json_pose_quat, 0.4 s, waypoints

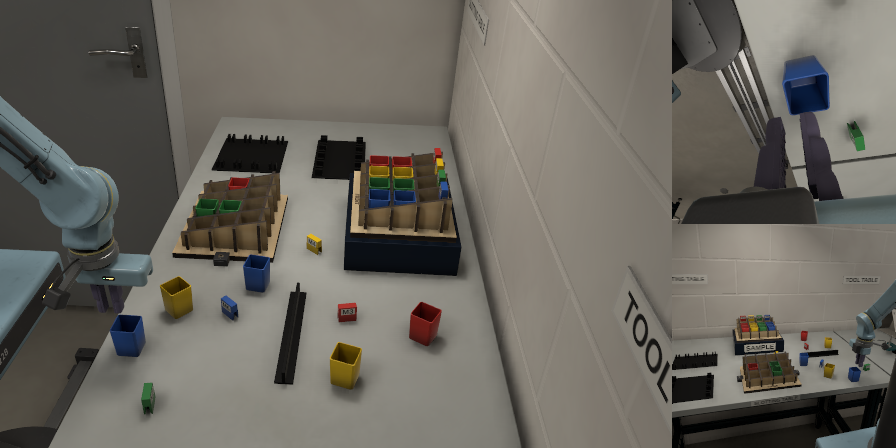R 408 -79 98, 0 0 -100, 100 -1 0, 13. Base. Camera 782 -785 731, -2 83 -55, 100 4 2
{"arm": {"position": [0.408, -0.079, 0.098], "rotation": [0.001, -0.712, -0.703, -0.002], "gripper": 0.013}, "base": [0.000, 0.000, 0.000]}

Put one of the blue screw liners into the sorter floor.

{"arm": {"position": [0.411, -0.073, 0.058], "rotation": [0.000, -0.715, -0.700, -0.003]}}
